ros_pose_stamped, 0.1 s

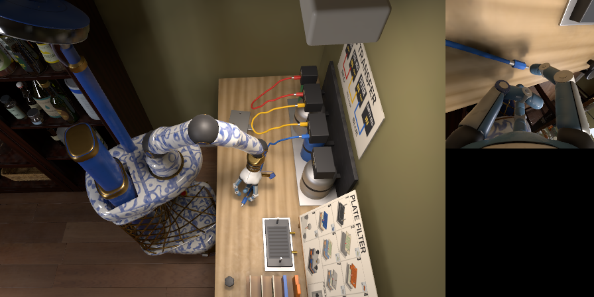R 323 -255 812, -36 -25 -90, -72 -53 44, 40, tips 0 28 102, 25 14 147, -24 14 147. Base. Camera 88 -752 2154, 15 48 -86, 90 -42 -7
pose: {position: {x: 0.3226, y: -0.2547, z: 0.8121}, orientation: {x: 0.869, y: -0.440, z: -0.104, w: 0.199}}
gripper: {position: 0.0405}
thumb: {thumb_x: 0.0000, thumb_y: 0.0283, thumb_z: 0.1023}
index: {index_x: 0.0246, index_y: 0.0142, index_z: 0.1467}
middle: {middle_x: -0.0243, middle_y: 0.0141, middle_z: 0.1466}
base: {forward: 0.0000, left: 0.0000, turn_left: 0.000}

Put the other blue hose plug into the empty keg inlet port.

pose: {position: {x: 0.3240, y: -0.2567, z: 0.7878}, orientation: {x: 0.871, y: -0.438, z: -0.099, w: 0.200}}
thumb: {thumb_x: 0.0000, thumb_y: 0.0283, thumb_z: 0.1016}
index: {index_x: 0.0247, index_y: 0.0142, index_z: 0.1467}
middle: {middle_x: -0.0240, middle_y: 0.0137, middle_z: 0.1466}
base: {forward: 0.0002, left: 0.0000, turn_left: 0.000}
